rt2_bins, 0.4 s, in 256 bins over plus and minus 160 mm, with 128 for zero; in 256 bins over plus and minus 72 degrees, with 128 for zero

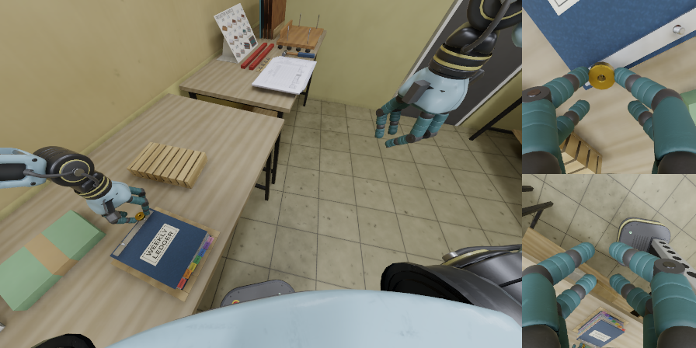R 358 -349 315, 0 0 -100, -99 -17 0, 12, tips 18 -21 131, 19 8 131, -19 8 131, -19 -21 131. L 402 317 89, 1 -3 -100, -49 87 -3, 20, tips 18 11 133, 19 -25 134, -19 -28 131, -19 28 131. Base. Camera 125 -13 571, 58 -10 -80, -18 -98 0

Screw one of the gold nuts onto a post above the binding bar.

0 128 128 128 128 128 128 226 128 128 128 128 128 128 128 128 128 128 128 128 128 128 125 128 128 128 243 128 128 128 128 128 128 128 128 128 128 128 128 128 128 128
